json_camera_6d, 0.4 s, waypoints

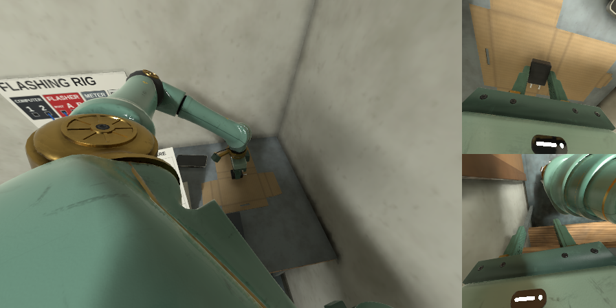R 233 416 405, 0 66 75, -96 22 -20, 56. L 23 76 706, 0 66 75, -18 -74 65, 37. Base. Head 53 48. Camera 1440, 0 -66 -75
{"right": {"position": [0.233, 0.416, 0.405], "rotation": [0.296, 0.719, -0.629, -0.955, 0.222, -0.196], "gripper": 0.056}, "left": {"position": [0.023, 0.076, 0.706], "rotation": [-0.984, 0.134, -0.121, -0.181, -0.738, 0.650], "gripper": 0.037}, "base": [0.000, 0.000, 0.000], "head": [0.922, 0.846]}

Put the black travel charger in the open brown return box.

{"right": {"position": [0.233, 0.416, 0.406], "rotation": [0.296, 0.719, -0.629, -0.955, 0.222, -0.196], "gripper": 0.056}, "left": {"position": [0.024, 0.079, 0.708], "rotation": [-0.983, 0.134, -0.122, -0.182, -0.738, 0.650], "gripper": 0.024}, "base": [0.000, 0.000, 0.000], "head": [0.922, 0.846]}
